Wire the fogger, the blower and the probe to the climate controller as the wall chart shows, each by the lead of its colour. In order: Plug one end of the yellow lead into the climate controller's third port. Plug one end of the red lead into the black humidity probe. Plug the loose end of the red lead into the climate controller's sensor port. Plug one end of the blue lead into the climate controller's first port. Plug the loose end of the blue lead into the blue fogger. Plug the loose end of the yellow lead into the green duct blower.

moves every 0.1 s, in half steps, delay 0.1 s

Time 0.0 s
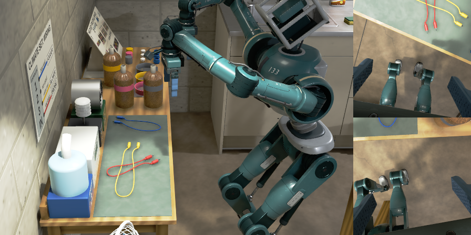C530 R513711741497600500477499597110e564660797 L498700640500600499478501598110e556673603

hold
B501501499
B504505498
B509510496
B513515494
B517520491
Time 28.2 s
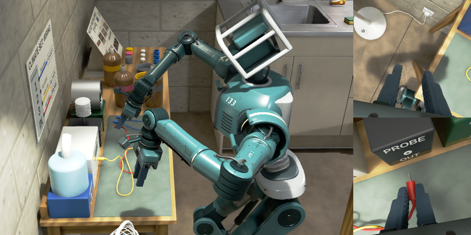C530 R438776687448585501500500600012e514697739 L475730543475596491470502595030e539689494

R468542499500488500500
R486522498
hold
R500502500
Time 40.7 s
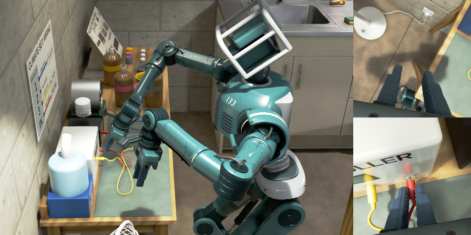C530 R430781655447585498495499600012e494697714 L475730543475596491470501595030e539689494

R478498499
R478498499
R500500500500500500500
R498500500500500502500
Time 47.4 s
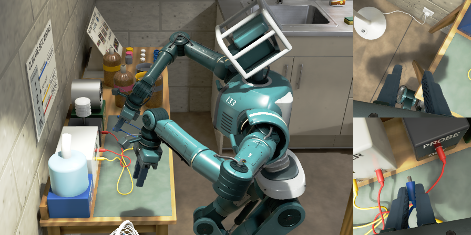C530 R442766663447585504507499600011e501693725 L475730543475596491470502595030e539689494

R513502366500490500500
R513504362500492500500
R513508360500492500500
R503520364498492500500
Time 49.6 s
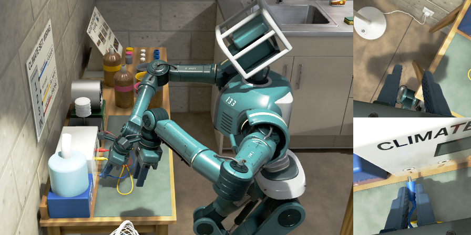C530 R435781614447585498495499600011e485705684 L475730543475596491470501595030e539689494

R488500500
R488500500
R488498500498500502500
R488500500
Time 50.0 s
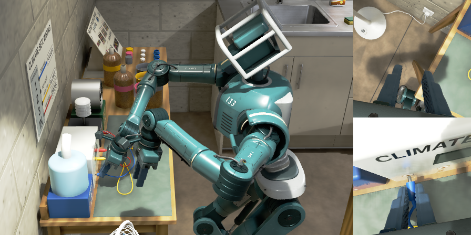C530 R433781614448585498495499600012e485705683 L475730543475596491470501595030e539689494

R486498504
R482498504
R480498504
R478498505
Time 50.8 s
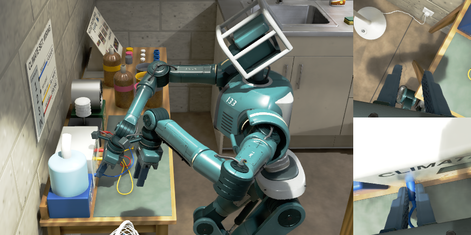C530 R431781614449586497494500600011e485706683 L475730543475596491470501595030e539689494

hold
hold
hold
hold
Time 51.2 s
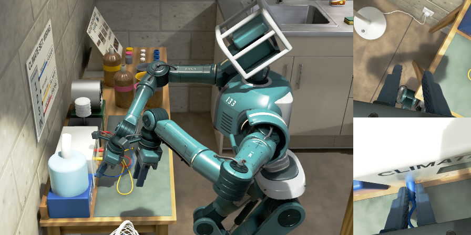C530 R431781614448585496494500600011e485706683 L475730543475596491470501595030e539689494

R500498506502502502500
R502496506
hold
hold
R500496506502502500519 L506500484500494500500
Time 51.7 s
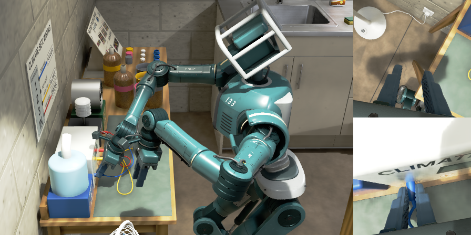C530 R431781614447585497494500600011e485706683 L475730543475596491470501595030e539689494

R498496506 L511500464500488500500
R498496502 L517500442500480500500
R500494500500502500500 L518500428500476500500
R510476500 L520500425500476500500
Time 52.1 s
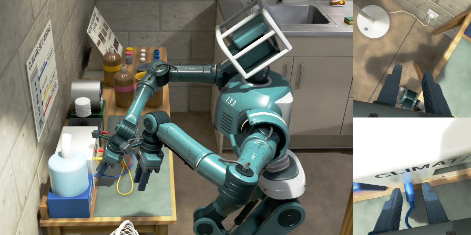C530 R430780615447585498495499600030e485705683 L477730534476596488461501592030e546692491

R520456506500506500500 L518498432500478500500
R529438527500518500500 L515498448500484500500
R535434555500530500500 L511498464500488500500
R532452593500544500500 L506500480
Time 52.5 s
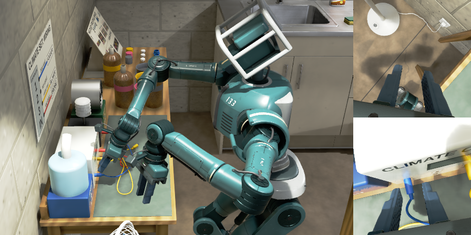C530 R435771618447585502503500600030e486698689 L481730522478596486448501586030e554696489

R525476623500554500500
R519498642500560500500
R518506644500560500500
R517508642502562498500
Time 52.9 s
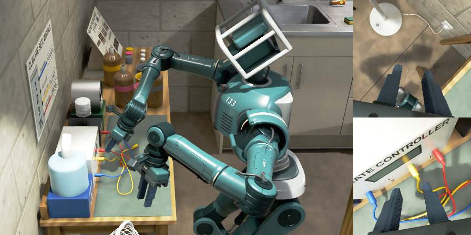C530 R439766644451585521540501592030e490695705 L481730520478596485447501585030e554696489

R517510642502562498500
R517510640500560498500
R517510636500560500500
R519512632500560500500e533504555
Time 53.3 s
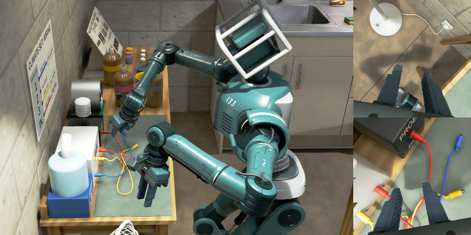C530 R442768673465585539575500567030e497696719 L481730520478596485447501585030e554696489

R519520626502558500500e531506547
R516538598502548500500
R514558566500536498500
R505560534500522500500
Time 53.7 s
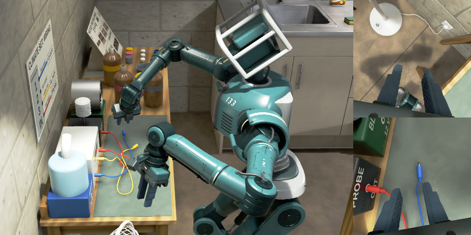C530 R446774697482585550594500534030e501700726 L481730520478596485447501585030e554696489

R500548514500512500500
R500526502
R500508498
hold
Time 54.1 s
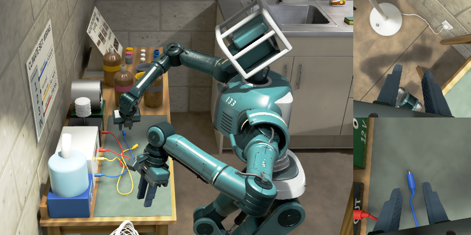C530 R446782700486585551597500526030e501703726 L481730520478596485447501585030e554696489

hold
R496510504500500500496
R494522510
R492532516
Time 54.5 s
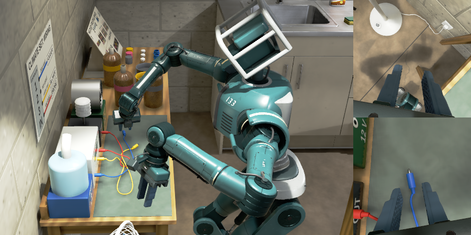C530 R446783700486585551597500526026e500704726 L481730520478596485447501585030e554696489

R490532516500502500500
R492530516
R494524512
R496514508
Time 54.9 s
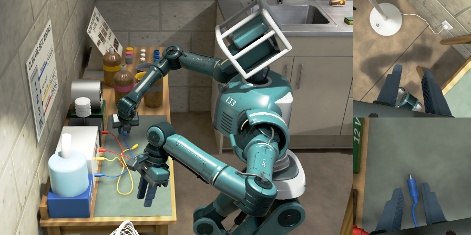C530 R444790704487585551597500525026e500707725 L481730520478596485447501585030e554696489

hold
hold
R500500500500500500474
hold
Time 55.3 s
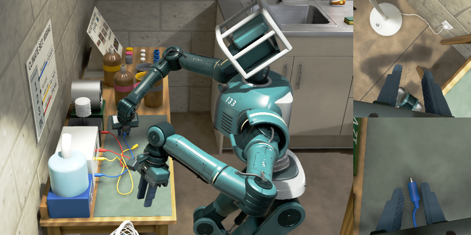C530 R444791704487585551597500525025e500707725 L481730520478596485447501585030e554696489

hold
hold
hold
hold
R500478492500498500500
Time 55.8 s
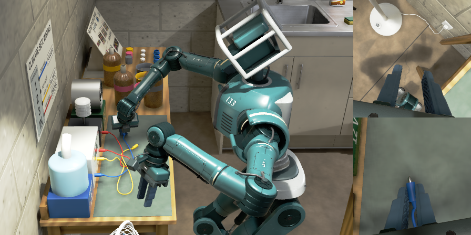C530 R444791704487585551597500525012e500707725 L481730520478596485447501585030e554696489

R498452482500496500500
R497422468500492500500
R499408456500488500500
R498410430500480500500
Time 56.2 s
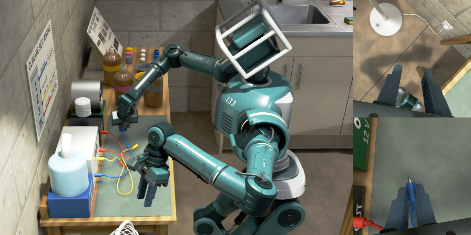C530 R444779700485585550596500530012e500701725 L481730520478596485447501585030e554696489

R498426404502470500500e477456461
R501454382502462500500e467470443 L500500500
R503478370500458498500
R505496364500456498500
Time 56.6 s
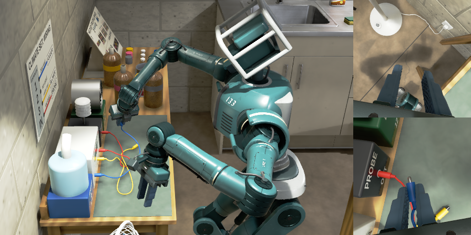C530 R444766675472585545584499554012e495695715 L481730520478596485447501585030e554696489

R505502364500456500500
R507504366498456500500
R507504368498456500500
R507502366500456500500
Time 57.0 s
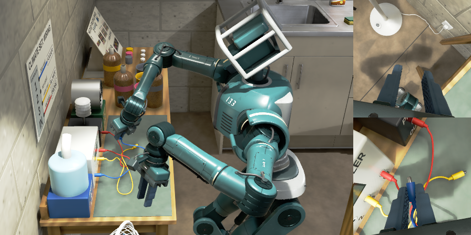C530 R445766650461585536567499575012e488695699 L481730520478596485447501585030e554696489

R507500362500454500500
R507502364498454500500
R507504368498456500500
R507504366498456500500
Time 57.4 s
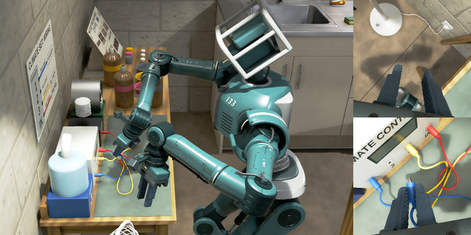C530 R447767618451585520536499593012e485697680 L481730520478596485447501585030e554696489

R507504364500454502500
R495518368500456502500
R481536376498458500500
R462556413498468500500
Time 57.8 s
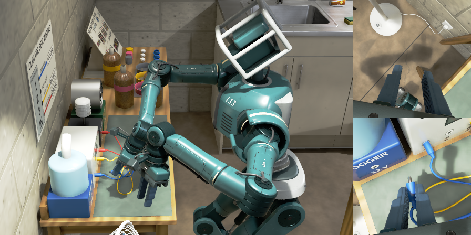C530 R447769593447585506509499600012e487702661 L482730520478596485447501585030e554696489

R451564453498480500500
R454558483500490502500
R466542497500496502500
R482522502
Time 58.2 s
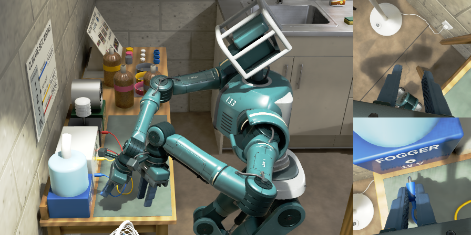C530 R439781583447585498495499600012e489710654 L481730520478596485447501585030e554696489

hold
hold
hold
hold
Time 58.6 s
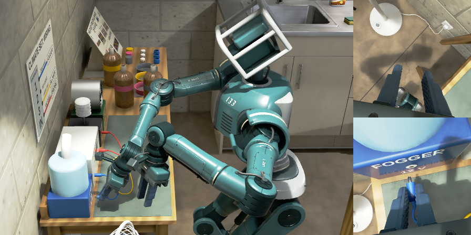C530 R437783583447585498495499600012e489711654 L481730520478596485447501585030e554696489

hold
hold
R498498502
R494496506
R492494508500500502500
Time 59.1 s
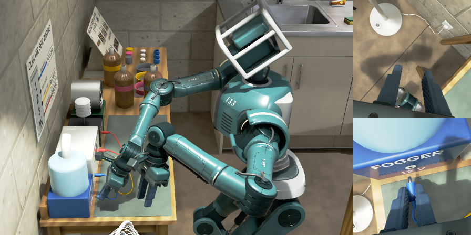C530 R437782584447585498495499600012e489711655 L481730520478596485447501585030e554696489

R492494508
R490496504
R488498500
R490502498
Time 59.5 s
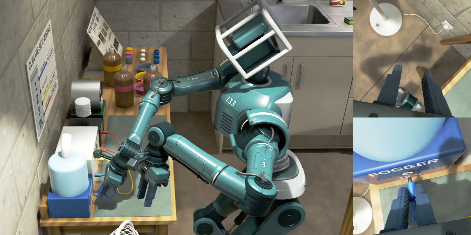C530 R435781585446584498495499600012e489710655 L481730520478596485447501585030e554696489

R490502498
R488500500
R486500500
R484500500
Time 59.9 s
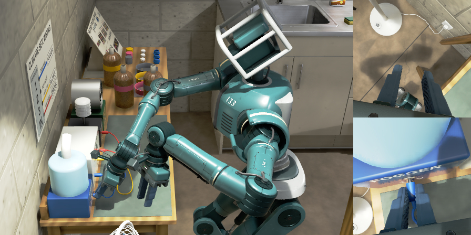C530 R433782584447585498495499600012e489711654 L482730520478596485447501585030e554696489

R480500500
R478500503
R476500503
R478500503
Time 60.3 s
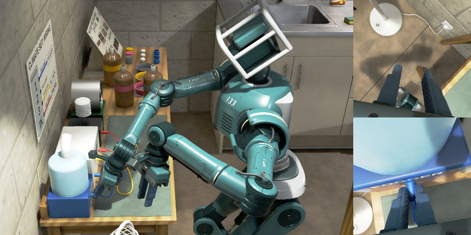C530 R432782584448585498495499600012e490711653 L482730520478596485447501585030e554696489

R498502500500500502500
R498500502
hold
hold
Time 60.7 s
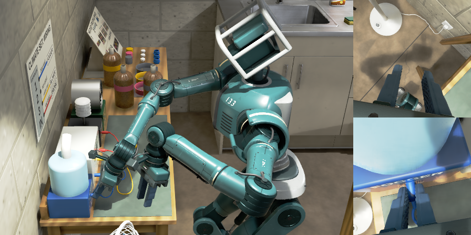C530 R432782584447585498495499600012e489711654 L481730520478596485447501585030e554696489

R498500500
hold
R498500502500500502500
R500500502
R502498502500500502500
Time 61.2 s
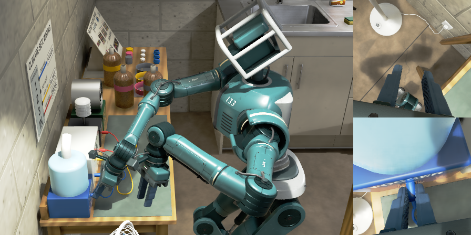C530 R432782584446584498495499600012e489711654 L481730520478596485447501585030e554696489

hold
hold
R502498502500500500519
R500498502
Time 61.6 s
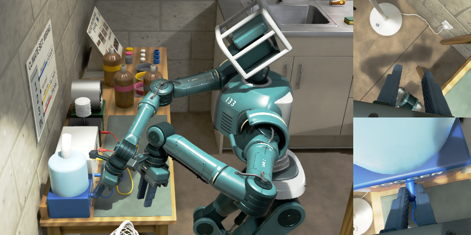C530 R432782585446584498495499600014e489711654 L481730520478596485447501585030e554696489

hold
R498498498
R502494498
R510476500500504500500
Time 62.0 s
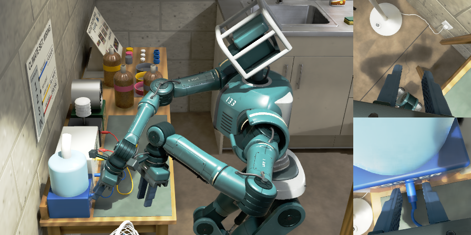C530 R432781585446584498495499600031e489711654 L481730520478596485447501585030e554696489

R518456506500508500500
R529440525500520500500
R535436549500536500500
R534452573500550500500
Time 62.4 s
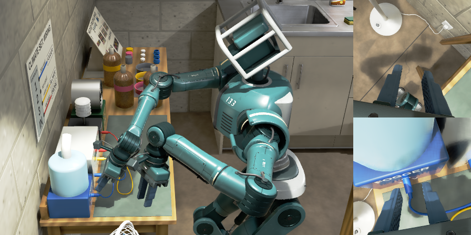C530 R438768592446584507513500599031e488703659 L481730520478596485447501585030e554696489

R530474591500560498500
R526492601500564498500
R525500603500566498500
R521504604500566498500
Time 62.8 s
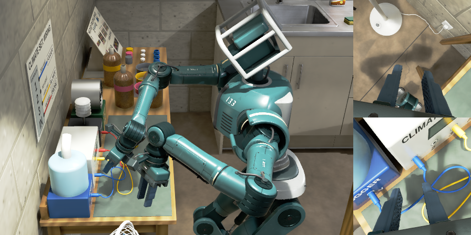C530 R442766610454584527550500586031e486699668 L481730520478596485447501585030e554696489

R519504604502566498500
R521504602502564500500
R522506599500564500500
R522506597500566498500
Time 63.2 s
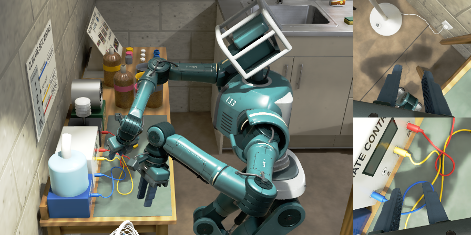C530 R446767632470585544583500555031e485699679 L481730520478596485447501585030e554696489

R522504597500566498500
R522504595500564498500e505498560
R524504595500564500500e507488558
R522502593500562500500e509486556
